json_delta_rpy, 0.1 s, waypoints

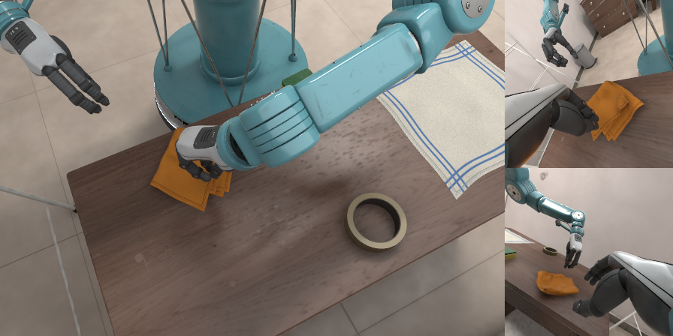R 430 -51 623, -2 54 -84, 61 67 41, 44, tips 15 17 125, 21 76 125, 4 76 125. L 473 154 566, 0 0 -100, 0 100 0, 0, tips 15 -41 125, 22 -51 126, 4 -50 125. Camera 711 302 1099, -44 -15 -89, -32 95 0

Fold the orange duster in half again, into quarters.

{"right": {"position": {"x": -0.4, "y": 0.9, "z": -0.6}, "rotation": {"roll": 0.2, "pitch": 0.0, "yaw": 0.0}, "thumb": {"thumb_x": -0.1, "thumb_y": 0.3, "thumb_z": 0.0}, "index": {"index_x": 0.0, "index_y": 0.2, "index_z": 0.0}, "middle": {"middle_x": 0.0, "middle_y": 0.2, "middle_z": 0.0}}, "left": {"position": {"x": 0.1, "y": -4.0, "z": -0.8}, "rotation": {"roll": -0.1, "pitch": -0.1, "yaw": 0.0}, "thumb": {"thumb_x": -0.1, "thumb_y": -3.9, "thumb_z": -0.9}, "index": {"index_x": -0.6, "index_y": 2.5, "index_z": -0.9}, "middle": {"middle_x": 0.0, "middle_y": 0.3, "middle_z": -0.2}}}
